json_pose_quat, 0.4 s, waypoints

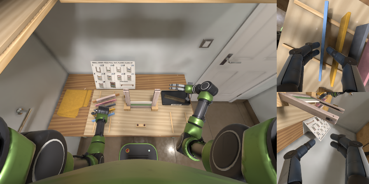R 536 -249 342, 33 88 -35, -33 45 83, 39, tips 0 -29 145, 12 28 146, -12 27 146. L 405 315 58, -14 17 -98, 93 36 -7, 17, tips 0 18 145, 12 -16 147, -12 -16 147. Base. Head 0 60. Camera 99 0 1042, 49 0 -87, 0 -100 0
{"right": {"position": [0.536, -0.249, 0.342], "rotation": [0.233, -0.054, 0.818, 0.522], "gripper": 0.039, "thumb": [0.000, -0.029, 0.145], "index": [0.012, 0.028, 0.146], "middle": [-0.012, 0.027, 0.146]}, "left": {"position": [0.405, 0.315, 0.058], "rotation": [0.105, -0.565, -0.818, -0.029], "gripper": 0.017, "thumb": [0.000, 0.018, 0.145], "index": [0.012, -0.016, 0.147], "middle": [-0.012, -0.016, 0.147]}, "base": [0.000, 0.000, 0.000], "head": [0.000, 1.052]}

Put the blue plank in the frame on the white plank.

{"right": {"position": [0.536, -0.250, 0.342], "rotation": [0.233, -0.054, 0.820, 0.521], "gripper": 0.040, "thumb": [0.000, -0.029, 0.146]}, "left": {"position": [0.404, 0.316, 0.051], "rotation": [0.105, -0.566, -0.817, -0.028], "gripper": 0.007, "thumb": [0.000, 0.014, 0.145], "index": [0.012, -0.012, 0.147], "middle": [-0.012, -0.010, 0.147]}, "head": [0.015, 1.051]}
